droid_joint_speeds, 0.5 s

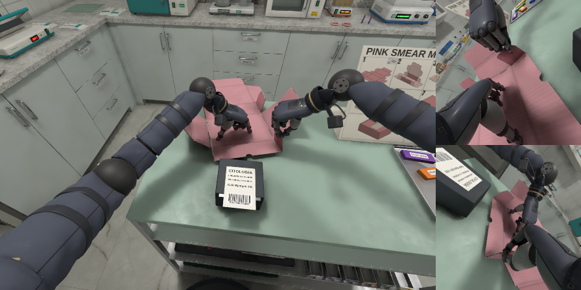R joints 73 52 -74 92 101 -61 -44, 561 -196 935, 9 -2 -100, 25 97 1, 0, tips 14 37 124, 18 48 125, 6 45 63, -10 42 57, -22 41 51. L joints 57 4 -46 65 60 -74 -32, 607 -60 882, 2 0 -100, -29 96 0, 73, tips 11 13 122, 12 -106 123, 6 -44 73, -10 -41 64, -22 -39 58. Torso joints 672. Base. Head 0 49. Camera 123 1 1381, 66 0 -75, 0 -100 0

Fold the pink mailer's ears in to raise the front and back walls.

[0.00, 0.13, 0.03, 0.24, -0.05, 0.03, 0.10, 1.00, 0.006, 0.003, -0.001, 0.000, 0.000, 0.000, 0.000, 0.000, 0.000, 0.001, 0.003, -0.001, -0.001, 0.003, -0.003, -0.01, 0.01, 0.00, 0.04, -0.01, -0.01, 0.02, 0.38, 0.000, 0.000, 0.000, 0.000, 0.000, 0.000, 0.000, 0.000, 0.000, 0.000, 0.000, 0.000, 0.000, 0.000, 0.000, 0.000, 0.000, 0.000, 0.002, 0.00, 0.00]
